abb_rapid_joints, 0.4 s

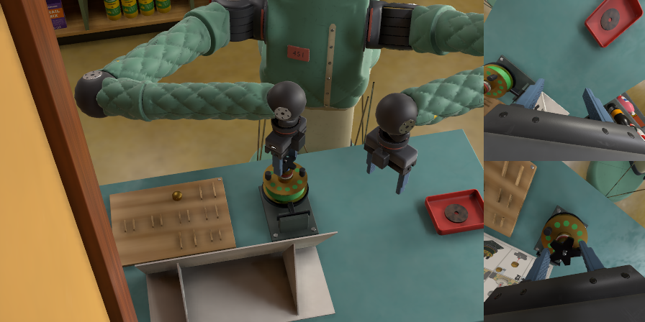R joints 100 33 -78 116 -75 102 -159, 623 -26 150, 0 0 -100, -90 44 0, 56. L joints 127 48 -108 110 116 -91 20, 689 213 203, 0 0 -100, 61 79 0, 75. Torso joints 454. Camera 1808 105 1514, -65 -13 -75, -16 99 -4
T_ROB_R: MoveAbsJ [100.1,33.2,-78.2,115.7,-75.2,101.8,-159.2], vmax, fine, tool0;
T_ROB_R: g_MoveTo 55.9;
T_ROB_L: MoveAbsJ [127.2,47.8,-108.5,109.9,115.8,-91.0,20.4], vmax, fine, tool0;
T_ROB_L: g_MoveTo 75.4;
Set_torso [453.6];

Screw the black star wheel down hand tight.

T_ROB_R: MoveAbsJ [100.7,33.2,-78.9,115.7,-74.8,101.3,-148.0], vmax, fine, tool0;
T_ROB_R: g_MoveTo 46.1;
